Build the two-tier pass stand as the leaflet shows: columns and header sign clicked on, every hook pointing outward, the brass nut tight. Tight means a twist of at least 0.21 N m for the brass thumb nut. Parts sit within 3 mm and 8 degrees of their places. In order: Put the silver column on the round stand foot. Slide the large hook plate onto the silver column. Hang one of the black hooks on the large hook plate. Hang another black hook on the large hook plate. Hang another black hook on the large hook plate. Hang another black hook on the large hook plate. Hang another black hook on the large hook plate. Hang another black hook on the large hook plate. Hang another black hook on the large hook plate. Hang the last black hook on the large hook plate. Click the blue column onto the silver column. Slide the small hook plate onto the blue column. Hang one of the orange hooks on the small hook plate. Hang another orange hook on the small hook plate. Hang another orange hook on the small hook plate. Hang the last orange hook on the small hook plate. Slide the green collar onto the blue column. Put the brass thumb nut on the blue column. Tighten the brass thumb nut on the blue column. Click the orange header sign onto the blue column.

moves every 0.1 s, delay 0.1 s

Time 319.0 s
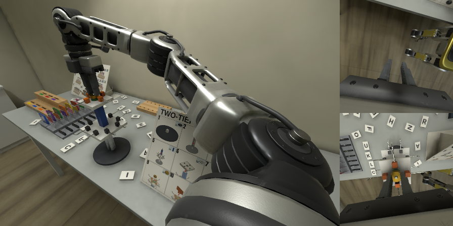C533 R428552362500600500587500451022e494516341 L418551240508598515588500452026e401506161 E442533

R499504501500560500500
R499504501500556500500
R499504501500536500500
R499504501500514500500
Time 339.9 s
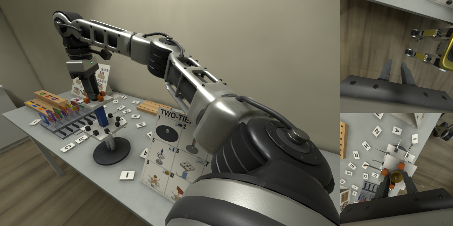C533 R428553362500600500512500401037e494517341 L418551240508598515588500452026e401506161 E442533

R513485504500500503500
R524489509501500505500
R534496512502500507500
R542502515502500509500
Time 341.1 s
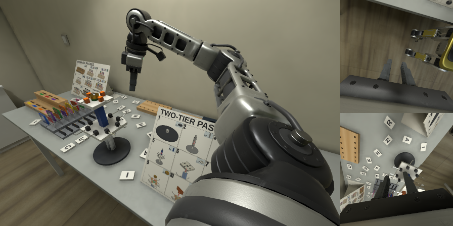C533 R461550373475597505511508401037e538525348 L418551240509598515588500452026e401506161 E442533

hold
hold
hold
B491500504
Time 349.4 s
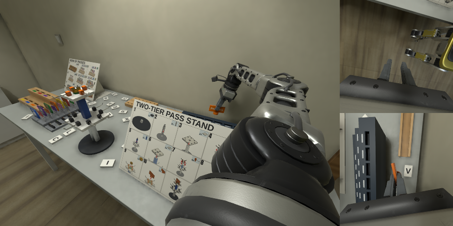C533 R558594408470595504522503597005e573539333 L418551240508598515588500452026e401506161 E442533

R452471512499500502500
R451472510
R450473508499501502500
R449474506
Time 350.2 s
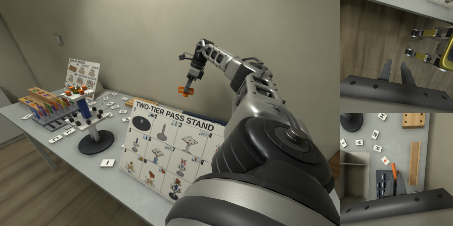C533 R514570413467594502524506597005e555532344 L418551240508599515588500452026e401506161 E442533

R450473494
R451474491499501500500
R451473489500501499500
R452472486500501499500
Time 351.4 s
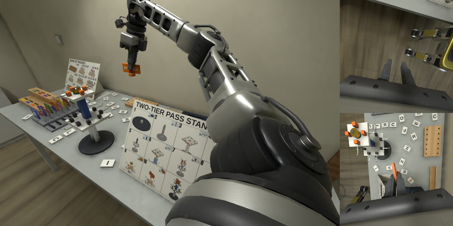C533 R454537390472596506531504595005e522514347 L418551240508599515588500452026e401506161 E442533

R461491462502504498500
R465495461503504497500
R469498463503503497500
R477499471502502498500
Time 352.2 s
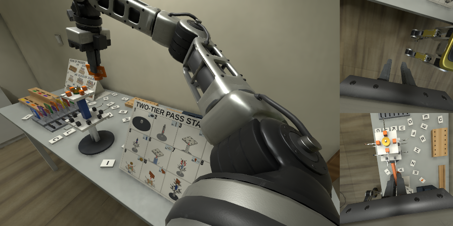C533 R433533367478597514538495592005e509509343 L418551240508598515588500452026e401506161 E442533

hold
B501500500
B510500503
B524500508
B537500512
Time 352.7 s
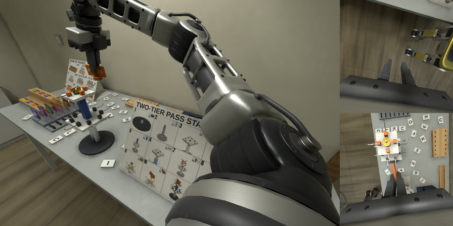C533 R432533367477596514538496592005e508509344 L418551240508598515588500452026e401506161 E442533

B542501513
B536501511
B520500507
hold
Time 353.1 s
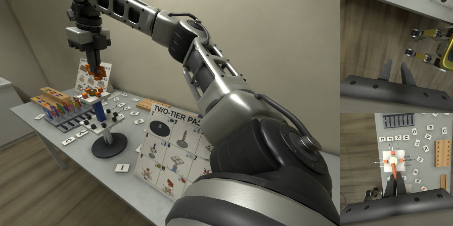C533 R433533367478597514538496592005e510509343 L418552240509598515588500452026e402506161 E442533

hold
hold
hold
hold
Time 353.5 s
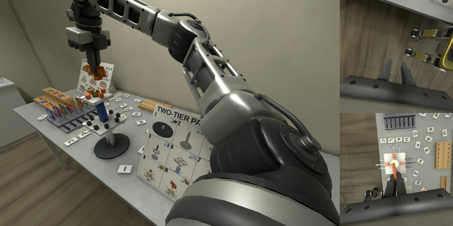C533 R432533367478596514538496592005e509509343 L418551240508598515588500452026e401506161 E442533

hold
R494503503499504501500
R486507506498508501500
R481512507498510501500
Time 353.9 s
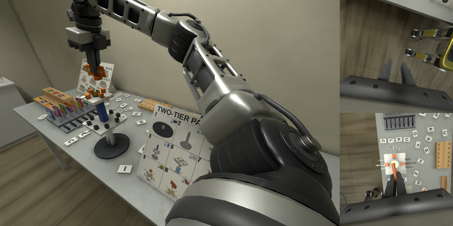C533 R432533367478596514540496591005e508509343 L418551240508598515588500452026e401506161 E442533

R482516507498510501500
R488516505498507501500
R495513502499503501500
R499506500
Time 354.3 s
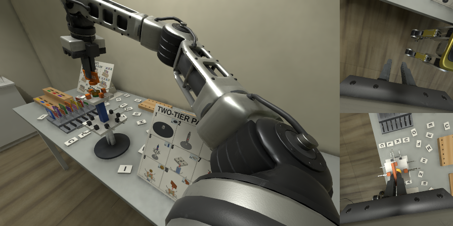C533 R425540370479597513552500585005e501510342 L418551240508598515588500452026e401506161 E442533

R500502500
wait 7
R501499500
hold
hold
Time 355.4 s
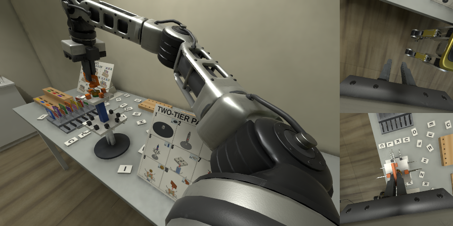C533 R425541370478597513552500585005e502511342 L418551240508598515588500452026e401506161 E442533

hold
R500501499500498500500
R500502499500496500500
R500503500
R500505500
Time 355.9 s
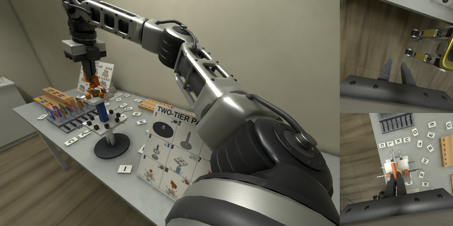C533 R425542370478597513550500587005e502512342 L418551240508598515588500452026e401506161 E442533

R500506500
R500506500
R500506500
R500506500
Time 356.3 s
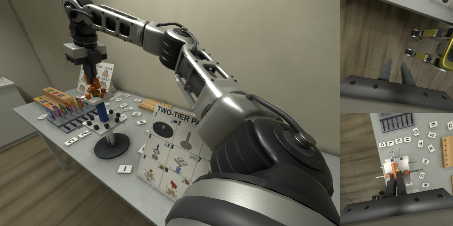C533 R425544370478597512549500587005e503513343 L418551240508598515588500452026e401506161 E442533

hold
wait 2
R500501500
R500502500
R500504500
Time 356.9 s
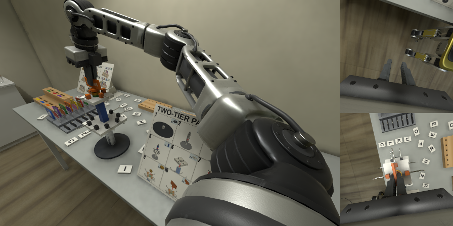C533 R425546370477597513549500587005e503513343 L418551240508598515588500452026e401506161 E442533

R500505500
R500504500499500499500
hold
hold
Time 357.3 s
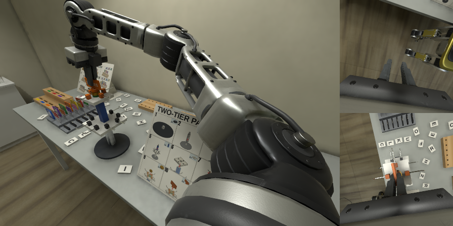C533 R424546370478597513549500587005e503514343 L418551240508598515588500452026e401506161 E442533

R501501500
R501499500
hold
R501498499
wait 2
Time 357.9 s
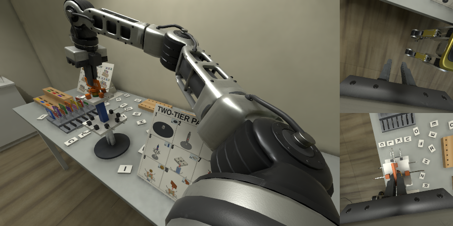C533 R425546370478597512549500587005e503514343 L418551240509598515588500452026e401506161 E442533

R500498499500500500525
hold
hold
R500501500
hold
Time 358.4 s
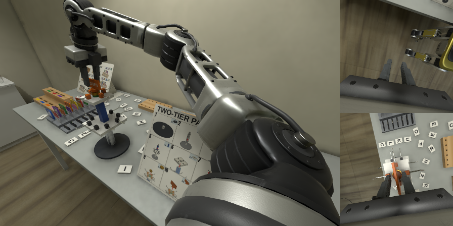C533 R424545370477597513549500587030e503513343 L418551240508598515588500452026e401506161 E442533

hold
hold
R501495499
R503487499
R505476497
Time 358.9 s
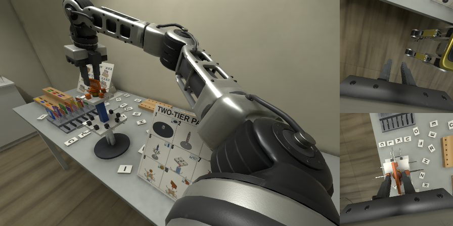C533 R425544370478597512549500587030e503513343 L418551240508598515588500452026e401506161 E442533

R506468496
R505463497
R503463499
R501470499
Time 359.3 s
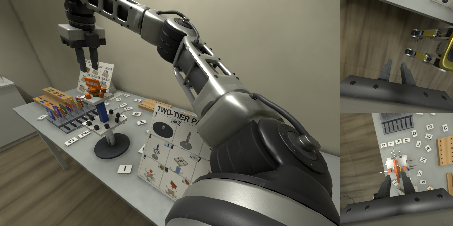C533 R427530369477597512549500587030e502508341 L418551240508598515588500452026e401506161 E442533

R500480499
R500491500
hold
R500500501
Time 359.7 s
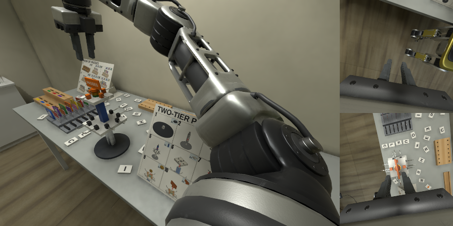C533 R427523368478597512549500587030e499503337 L418551240508598515588500452026e401506161 E442533

hold
hold
hold
hold
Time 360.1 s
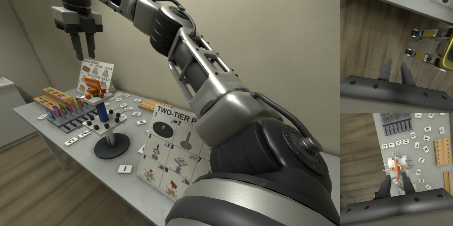C533 R427523368478597512549500587030e499503337 L418551240508598515588500452026e401506161 E442533

hold
hold
hold
hold
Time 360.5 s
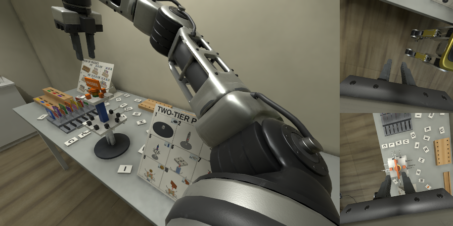C533 R427523368478597512549500587030e499503337 L418551240508598515588500452026e401506161 E442533

done
